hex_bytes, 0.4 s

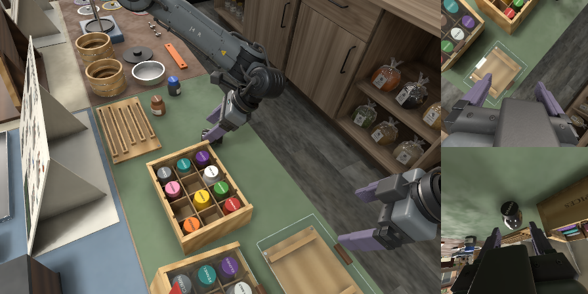R -18 555 528, -61 79 6, -10 0 -99, 62. L 246 447 215, -36 91 23, 54 0 84, 94. Base. Camera 1415, 1 77 64, 100 -1 0

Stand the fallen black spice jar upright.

86C7E2840800800800573800800800800800800000800800800
